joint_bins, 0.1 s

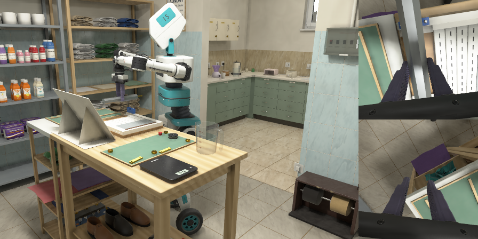R joints 101 76 -86 116 -81 102 -128, 379 -361 177, 0 -1 -100, 19 98 0, 38. L joints 103 16 -94 96 102 -89 105, 426 19 157, 1 0 -100, -44 90 -1, 37. Torso joints 405. Base. Camera 688 2078 572, -30 -92 -26, -95 31 1

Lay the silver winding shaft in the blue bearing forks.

128 128 128 128 128 128 128 76 127 129 127 124 127 128 123 53 128 128 128 128
